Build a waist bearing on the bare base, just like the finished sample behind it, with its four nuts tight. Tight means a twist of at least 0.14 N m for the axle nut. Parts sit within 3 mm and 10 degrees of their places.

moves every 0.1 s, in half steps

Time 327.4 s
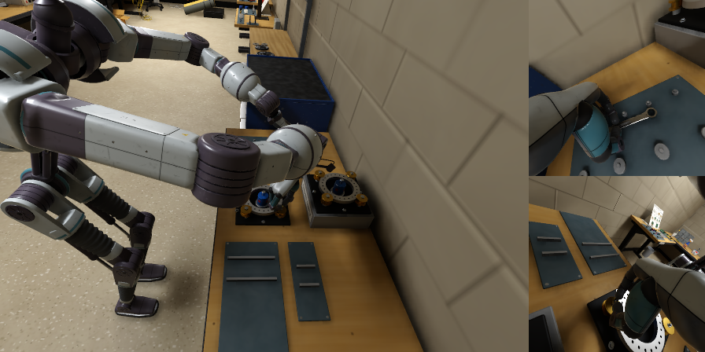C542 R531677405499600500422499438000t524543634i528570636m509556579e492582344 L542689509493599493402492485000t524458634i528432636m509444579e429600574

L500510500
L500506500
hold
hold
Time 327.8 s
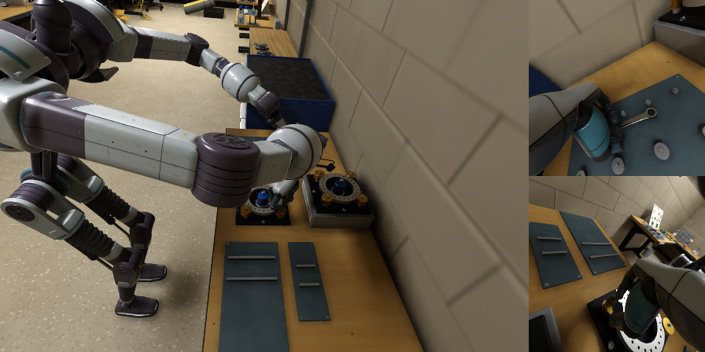C542 R531677405499600500422499438000t524543634i528570636m509556579e492582344 L542690509493599492402492485000t524458634i528432637m509444579e429601574

hold
Lt501496498i500503499
Lt501500500i500501500
Lt500501500i500499500
Lt500501500
Lt500501500i500498500
Lt500502500i500498500
Lt500505500i499493500m500500501
Li498489499m500501506
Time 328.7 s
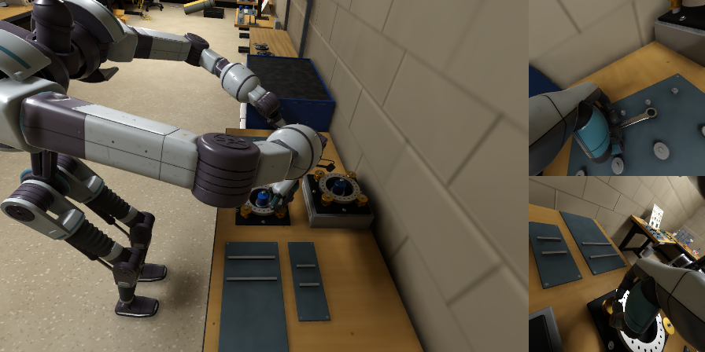C542 R531677405499600500422499438000t524543634i528570636m509556579e492582344 L542690509493599492402492485003t524461634i528429636m509444579e429601574

Lt500503499i498489499m500502509
Lt500499499i498492499m500502509
L500492500m500500507
L500478500t500498500i499499500m499499505
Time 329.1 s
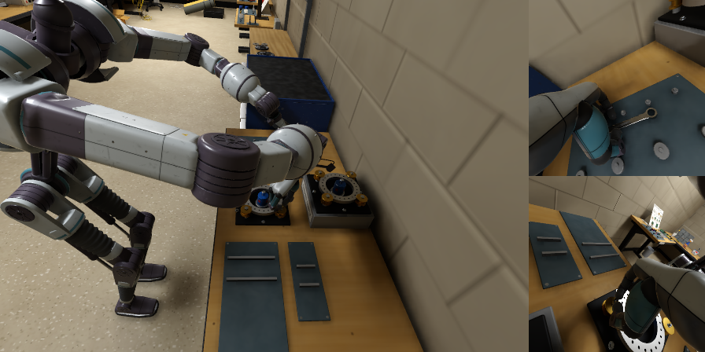C542 R531677405499600500422499438000t524543634i528570636m509556579e492582344 L542690509493599492402492485010t524462633i526418635m509446589e429601574

L491464481500510498500i500503500e495480510
L473456448500528492500i500505500e489478513
L455458417501546486500m500500501e483482515
L444464396499558484500i500503500e483488513
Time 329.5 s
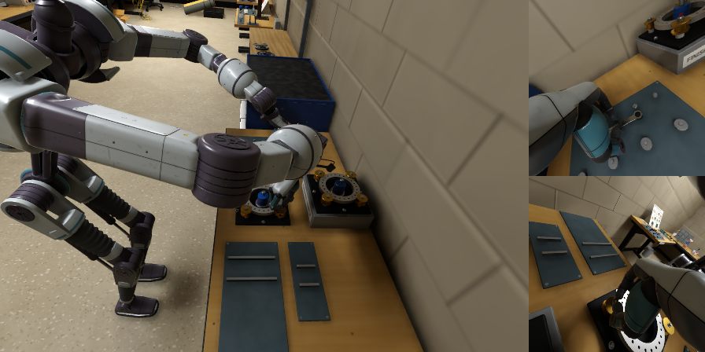C542 R532677405499600500421499438000t524543634i528570636m509556579e492582343 L538682500497600493400497502007t524461633i526421635m508445592e427597576

L439472386501564482500i500501500e490492507
L437478382503566480500e498496502
L435480380505568480500e508496496
L435482380507568480500e519496491
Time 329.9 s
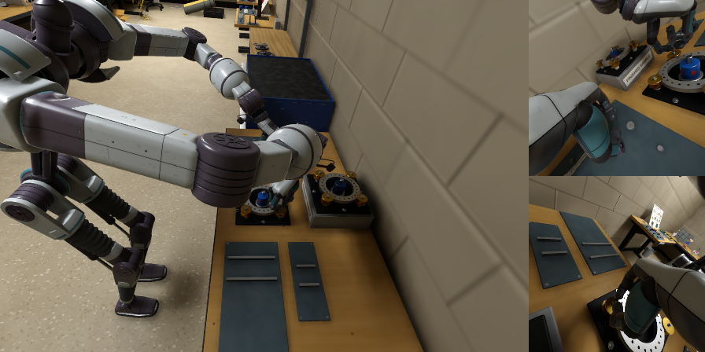C542 R531677405499600500421499438000t524543634i528570636m509556579e492582344 L526677476508600495412509547006t524461633i526422635m508446593e426596577

L435484380509566481500e531494484
L435484380511566479500e541492476
L433486380513566479500e552492469
L435486378517566479500e562490462
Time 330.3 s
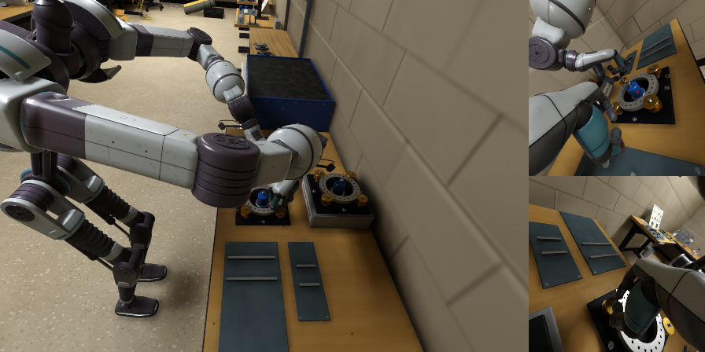C542 R531677405499600500422499438000t524543634i528570636m509556579e492582343 L513673452522598497445515582007t524461633i526422635m508446593e434595572

L435492380519564479500e573490448
L435498380521564477500e582488437
L435516382523560477500e587494425
L437536386523558477500e587506413
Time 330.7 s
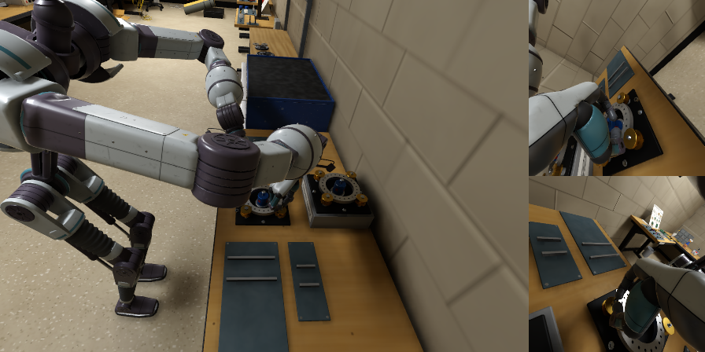C542 R531677405499600500422499438000t524543634i528570636m509556579e492582344 L500673427537593499488506599007t524461633i526422635m508446593e450594560

L444548398521552479500e579512411
L453550417519542483500
L467538442515528489500
L482528469508516494500
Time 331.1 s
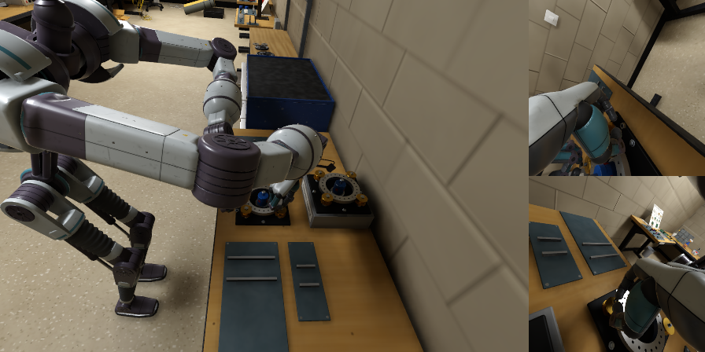C542 R532677405499600500421499438000t524543634i528570636m509556579e492582343 L491682410548587499518491598007t524461633i526422635m508446593e464597543

L493518488
L496508496500502500500
hold
L500500500
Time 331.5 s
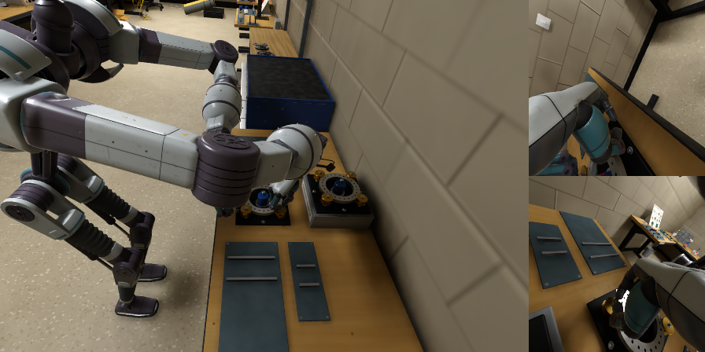C542 R531677405499600500422499438000t524543634i528570636m509556579e492582343 L490684408549587498521490597007t524461633i526422635m508446593e465598541

hold
L502502500
L506506500
L510512499
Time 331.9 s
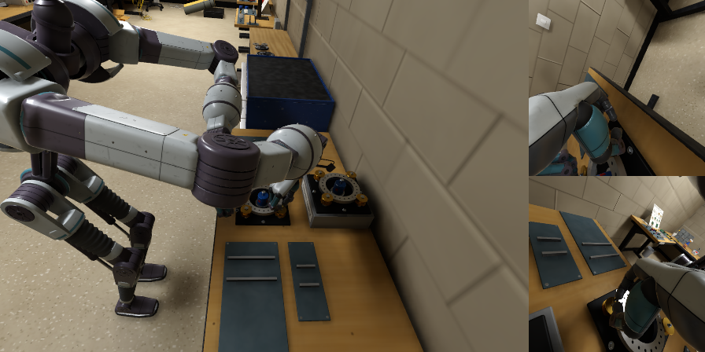C542 R531677405499600500421499438000t524543634i528570636m509556579e492582343 L491685408549587498521490597007t524461633i526422635m508446593e465598541

L516516499
L516514499
L512512499
L508508498
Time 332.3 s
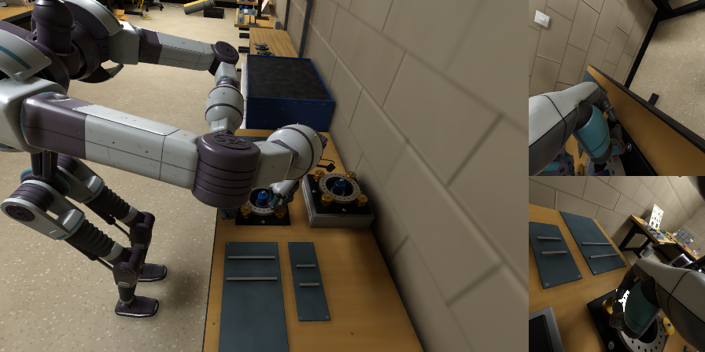C542 R531677405499600500422499438000t524543634i528570636m509556579e492582343 L494688408549587498521490597007t524461633i526422635m508446593e466599540

L504504498
L502502498
hold
hold
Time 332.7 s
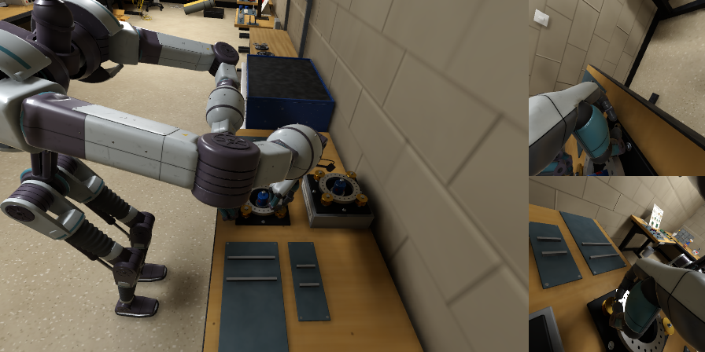C542 R531677405499600500422499438000t524543634i528570636m509556579e492582343 L494688407549587498521490597007t524461633i526422635m508446593e466599539

hold
Lt500499500i500502500
Lt500496500i500505500
hold
Lt500496500i500505500
Lt500497500i500505500
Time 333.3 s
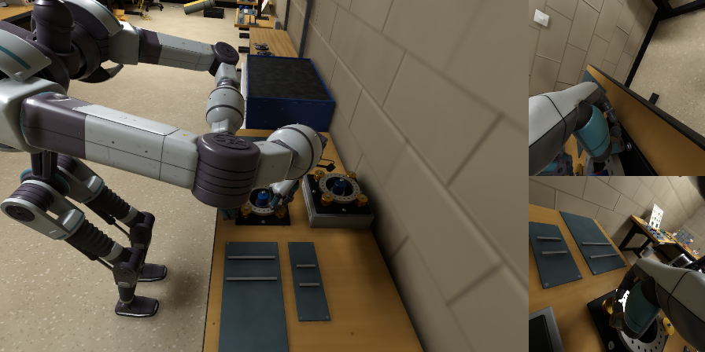C542 R531677405499600500422499438000t524543634i528570636m509556579e492582343 L494688407549587498521490597001t524457633i527427635m508446593e466599539

Lt500497500i500505500
Lt500501499i500501499
Lt501499498i501502498m500500499
Lt501498498i501503498m500500496
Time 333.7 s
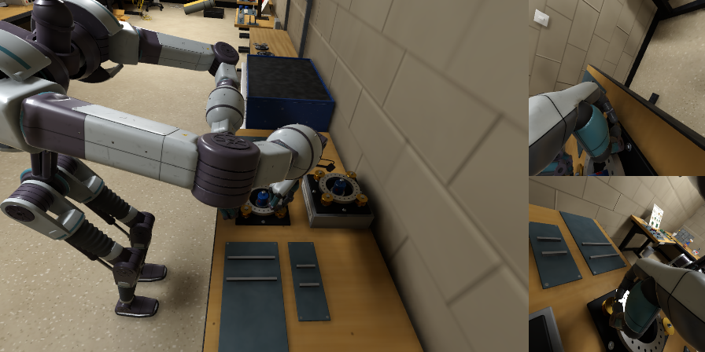C542 R531677405499600500422499438000t524543634i528570636m509556579e492582343 L494688407549587498521490597000t524457633i527429635m508446592e466599539

L498498500t501496498i501504498
L492496502500498500500m500500496
L486496501500492500500t500495498i500505498m500500496
L480498501500484500500m500500496
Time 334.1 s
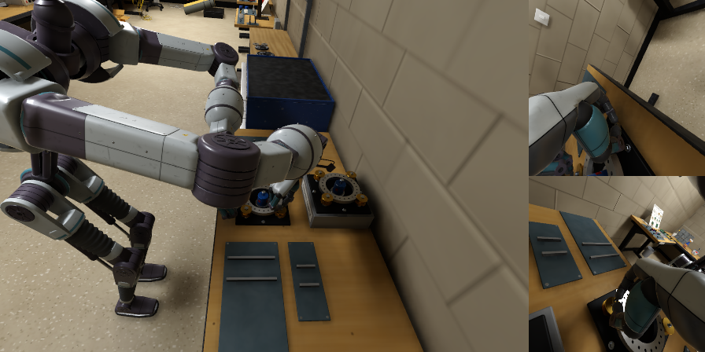C542 R531677405499600500422499438000t524543634i528570636m509556579e492582343 L493688408549587499519490598000t524457633i527429635m508445587e465600540

L476500501500476498500m500500496
L474504500500470498500t501494498i501506497m500500496
L478508501500470498500
L484512499500474500500m500500496
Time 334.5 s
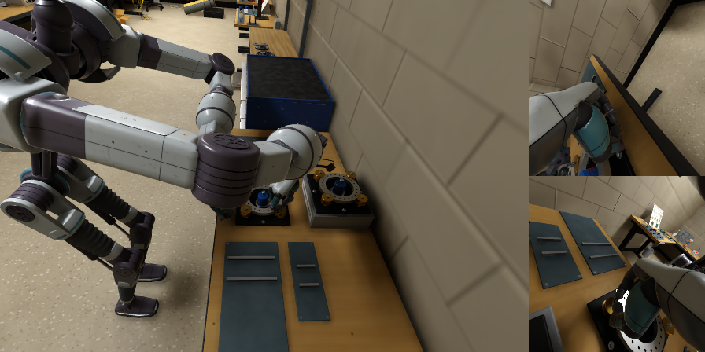C542 R531677405499600500421499438000t524543634i528570636m509556579e492582343 L488689408548587509500490599000t524457633i527429636m508445582e461612540

L492514500500482500500
L496512498
L498506500500498498500m500499498e500504496
hold
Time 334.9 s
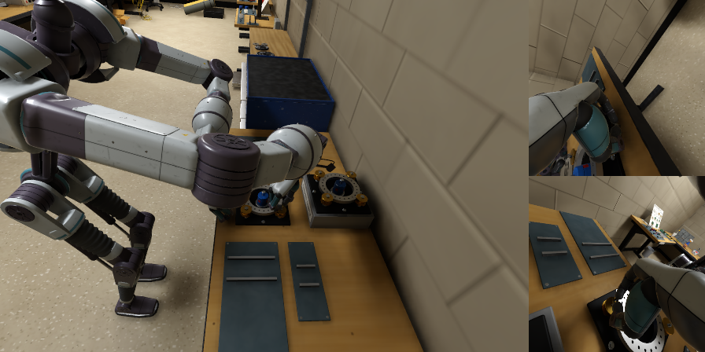C542 R531677405499600500421499438000t524543634i528570636m509556579e492582343 L487690408548587513492490599000t524457633i527430635m508445579e459616539

hold
hold
Lt500497499i500503499
Lt500499500i500501500
Lt500501500i500499500
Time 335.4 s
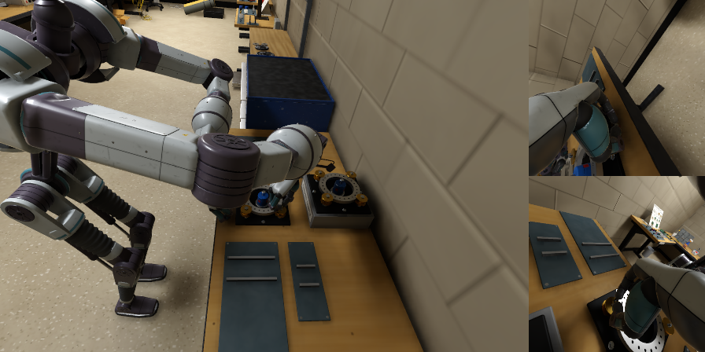C542 R531677405499600500422499438000t524543634i528570636m509556579e492582343 L487690408548587513492490599000t524457634i527430636m508444578e459616539

hold
Lt500502500i500498500
Lt500502500i500497500
Lt500505500i499493500m500500501
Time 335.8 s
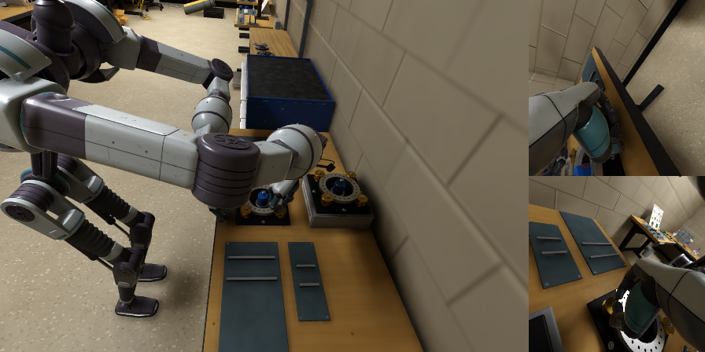C542 R531677405499600500422499438000t524543634i528570636m509556579e492582343 L487691408548587513492490599002t524459634i527429635m508444578e459616539

Lt500505500i498489501m500501507
Lt500503500i498489501
Li499492501m500500507
Li499495501m500500507
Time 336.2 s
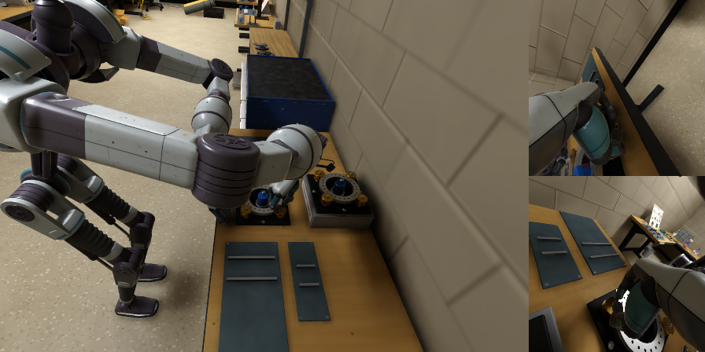C542 R531677405499600500422499438000t524543634i528570636m509556579e492582343 L487690408548587512492490599010t524463633i526419635m508445585e459616539

Lm500500507
L502500500500500504500i500498501
L502498500497500512500i500499501m500500503
L504496500494500526500i500500501
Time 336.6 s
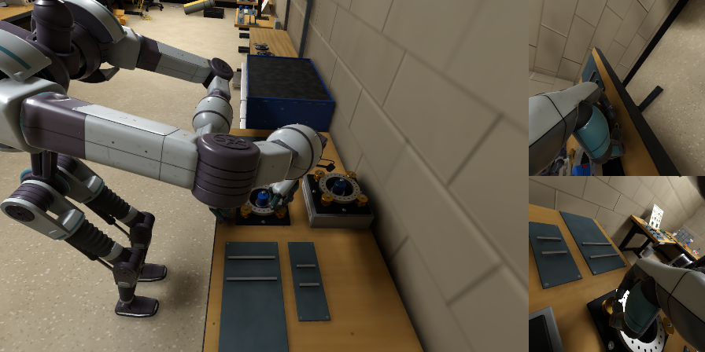C542 R531677405499600500421499438000t524543634i528570636m509556579e492582343 L486690408545589512492491599011t524463633i526417635m508445592e460615539

L508494500492500538500i500501501
L510492501489500547500i500503500
L510496501487500549500e522442501
L510498499487498545500i500503499
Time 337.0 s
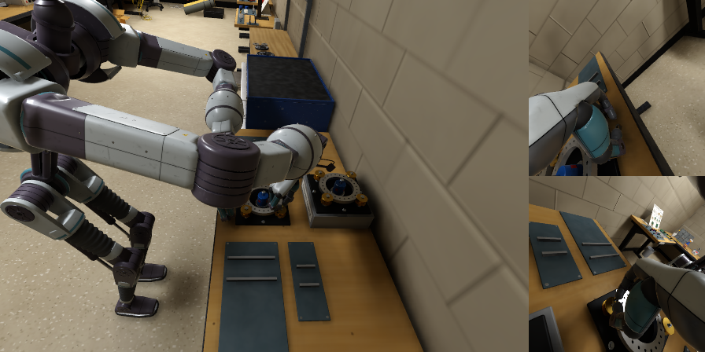C542 R531677405499600500422499438000t524543634i528570636m509556579e492582343 L486690408517598505495495600010t524463633i526419636m508446593e463605540

L508498498490498533500
L504500500493500522500
hold
hold
